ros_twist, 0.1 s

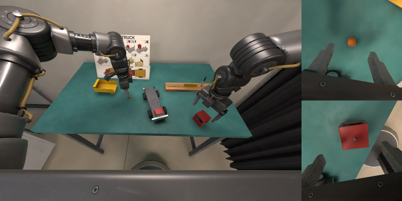R 388 -259 117, 0 0 -100, -85 -53 0, 104. L 569 150 65, 0 0 -100, 99 17 0, 64. Base. Head 0 52. Camera 126 0 533, 62 0 -79, 0 -100 0

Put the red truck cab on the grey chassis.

right_twist: {linear: {x: 0.003, y: -0.037, z: -0.006}, angular: {x: 0.01, y: 0.00, z: -0.24}}
right_gripper: {position: 0.104}
left_twist: {linear: {x: 0.000, y: 0.000, z: 0.000}, angular: {x: 0.00, y: 0.00, z: 0.00}}
left_gripper: {position: 0.064}
cmd_vel: {linear: {x: 0.000, y: 0.000}, angular: {z: 0.00}}
head: {pan: 0.00, tilt: 0.00}
